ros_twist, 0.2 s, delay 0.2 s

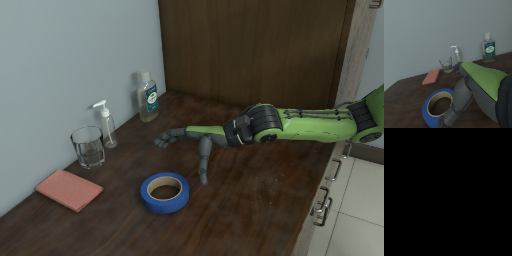R 618 -361 71, 74 28 -61, 45 -88 14, 96, tips 14 -35 109, 21 129 108, 4 128 110, -13 128 106. Camera 737 285 596, -20 -81 -55, -96 26 -4

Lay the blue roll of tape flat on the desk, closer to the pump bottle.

twist: {linear: {x: 0.020, y: 0.025, z: 0.005}, angular: {x: -0.01, y: 0.00, z: 0.02}}
gripper: {position: 0.096}
thumb: {thumb_x: 0.000, thumb_y: 0.000, thumb_z: 0.000}
index: {index_x: 0.000, index_y: 0.000, index_z: 0.000}
middle: {middle_x: 0.000, middle_y: 0.000, middle_z: 0.000}
ring: {ring_x: 0.000, ring_y: 0.000, ring_z: 0.000}
